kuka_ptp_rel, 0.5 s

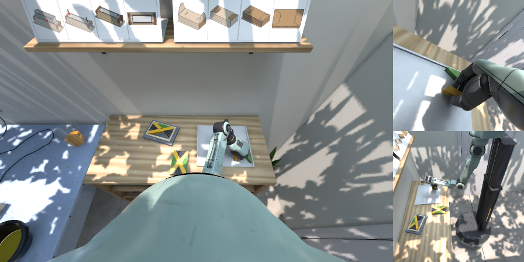R joints 15 13 87 -37 -100 88, 511 -245 39, 0 0 -100, -33 -94 0, 17, tips 20 34 149, 31 71 150, 9 71 150, -13 50 72. Torso joints 772. Base. Head 0 56. Camera 101 0 891, 56 0 -83, 0 -100 0

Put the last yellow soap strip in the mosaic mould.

PTP_REL {A1 -1.47, A2 -0.31, A3 4.21, A4 -0.46, A5 -2.53, A6 -3.07}
GRIP(2.5)
